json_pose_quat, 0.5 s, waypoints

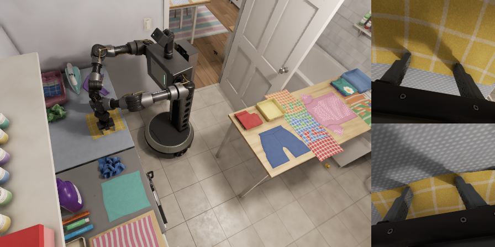R 593 -132 853, 0 0 -100, -99 17 0, 76. L 628 76 853, 0 0 -100, -99 16 0, 76. Base. Camera 767 1013 2238, -40 -40 -83, -80 60 9
{"right": {"position": [0.593, -0.132, 0.853], "rotation": [0.001, -0.645, 0.765, 0.000], "gripper": 0.076}, "left": {"position": [0.628, 0.076, 0.853], "rotation": [0.000, 0.648, -0.762, 0.002], "gripper": 0.076}, "base": [0.000, 0.000, 0.000]}

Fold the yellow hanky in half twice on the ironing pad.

{"right": {"position": [0.593, -0.133, 0.851], "gripper": 0.068}, "left": {"position": [0.628, 0.075, 0.851], "gripper": 0.068}, "base": [0.000, 0.000, -0.001]}
